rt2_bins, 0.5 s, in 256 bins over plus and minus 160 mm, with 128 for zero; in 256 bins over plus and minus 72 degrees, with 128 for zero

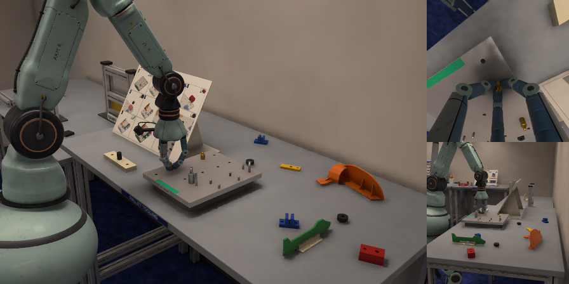R 283 -188 62, 0 0 -100, 100 9 0, 9, tips 0 -13 146, 12 6 146, -10 6 146. Base. Camera -710 -791 612, 84 39 -38, 43 -90 1

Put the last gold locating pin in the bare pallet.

0 128 128 128 128 128 128 190 128 117 128 136 133 128 117 134 128 128 128 128
